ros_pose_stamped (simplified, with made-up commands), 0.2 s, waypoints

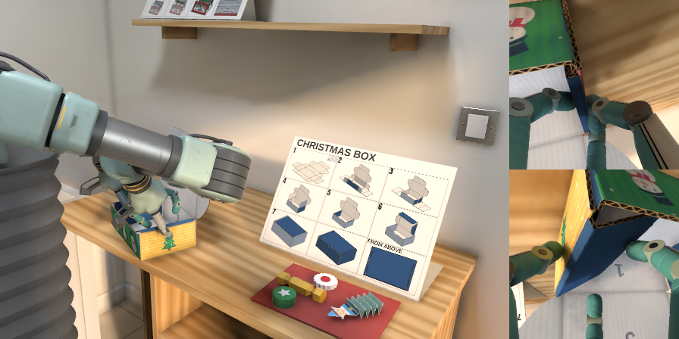R 460 -58 76, 52 14 -84, 35 87 36, 70, tips 0 -42 147, 37 22 147, -37 22 146. L 508 134 67, 53 6 -84, -17 99 -3, 9, tips 0 -3 143, 13 -20 142, -11 -2 138. Base. Camera -151 -862 540, 73 61 -31, 65 -76 3
right_pose: {position: {x: 0.4600, y: -0.0582, z: 0.0760}, orientation: {x: 0.223, y: 0.934, z: 0.133, w: 0.246}}
right_gripper: {position: 0.0695}
right_thumb: {thumb_x: 0.0000, thumb_y: -0.0423, thumb_z: 0.1467}
right_index: {index_x: 0.0375, index_y: 0.0217, index_z: 0.1468}
right_middle: {middle_x: -0.0367, middle_y: 0.0217, middle_z: 0.1461}
left_pose: {position: {x: 0.5075, y: 0.1335, z: 0.0675}, orientation: {x: -0.085, y: 0.956, z: 0.007, w: 0.279}}
left_gripper: {position: 0.0095}
left_thumb: {thumb_x: 0.0000, thumb_y: -0.0034, thumb_z: 0.1428}
left_index: {index_x: 0.0130, index_y: -0.0198, index_z: 0.1422}
left_middle: {middle_x: -0.0108, middle_y: -0.0025, middle_z: 0.1378}
base: {forward: 0.0000, left: 0.0000, turn_left: 0.000}

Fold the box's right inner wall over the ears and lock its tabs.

right_pose: {position: {x: 0.4639, y: -0.0571, z: 0.0709}, orientation: {x: 0.241, y: 0.930, z: 0.059, w: 0.270}}
right_gripper: {position: 0.0692}
right_thumb: {thumb_x: 0.0000, thumb_y: -0.0422, thumb_z: 0.1467}
right_index: {index_x: 0.0371, index_y: 0.0202, index_z: 0.1469}
right_middle: {middle_x: -0.0367, middle_y: 0.0207, middle_z: 0.1471}
left_pose: {position: {x: 0.5047, y: 0.1336, z: 0.0596}, orientation: {x: -0.078, y: 0.958, z: 0.014, w: 0.275}}
left_gripper: {position: 0.0207}
left_thumb: {thumb_x: -0.0080, thumb_y: -0.0306, thumb_z: 0.1180}
left_index: {index_x: 0.0065, index_y: 0.0196, index_z: 0.1283}
left_middle: {middle_x: 0.0050, middle_y: 0.0026, middle_z: 0.1277}
